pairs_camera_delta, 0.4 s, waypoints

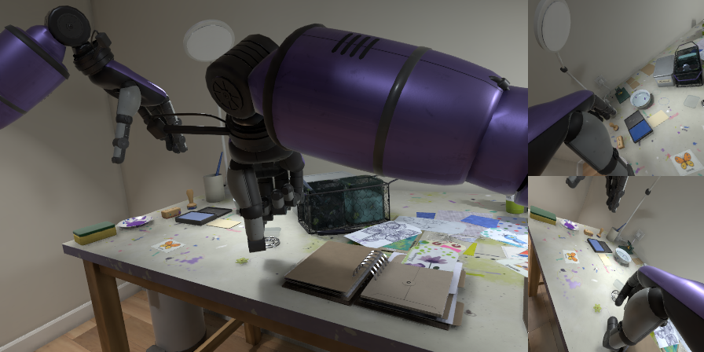R -9 127 640, 10 97 22, 6 -23 97, 17, tips 29 51 196, 29 114 198, 11 76 130, -17 70 115, -37 69 104. L -306 -72 883, 10 98 18, -56 20 -81, 168, tips 26 18 216, 37 -182 218, 7 -183 219, -22 -184 213, -49 -181 180. Camera 285, -10 -98 -18

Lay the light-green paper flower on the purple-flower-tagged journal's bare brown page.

R: position x=-35 y=+33 z=+18 rotation rx=+0.0 ry=+0.0 rz=-0.2 grip=-1 thumb thumb_x=+0 thumb_y=+0 thumb_z=+0 index index_x=+0 index_y=-1 index_z=+0 middle middle_x=+0 middle_y=+0 middle_z=+1 ring ring_x=+0 ring_y=+0 ring_z=+0 little little_x=+0 little_y=+0 little_z=+0 | L: position x=+0 y=+0 z=+0 rotation rx=+0.0 ry=+0.0 rz=-0.1
